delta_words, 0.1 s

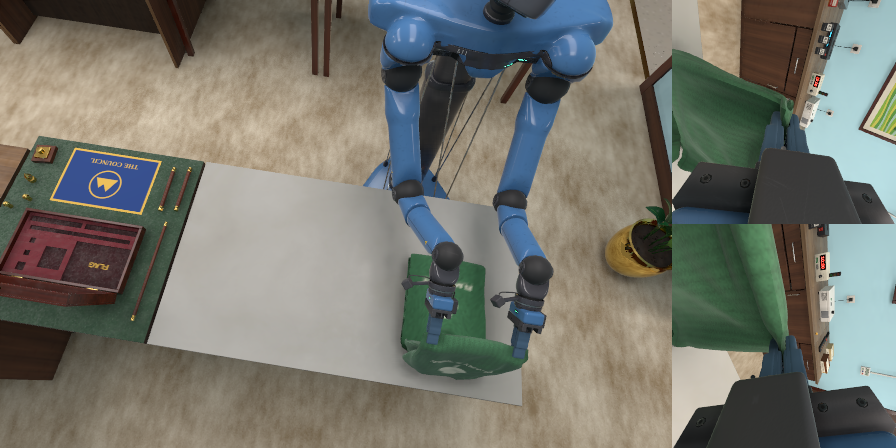R 297 1061 120, -13 50 -86, -7 -87 -50, 6. L 521 1062 86, -13 50 -86, -7 -87 -49, 7. Base. Camera 1396, 4 92 38, 100 -4 0

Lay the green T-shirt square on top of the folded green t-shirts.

R right 2 down 9 away 13 tipaway 1 close 4 L right 2 down 9 away 12 tipaway 1 close 2 B500500500
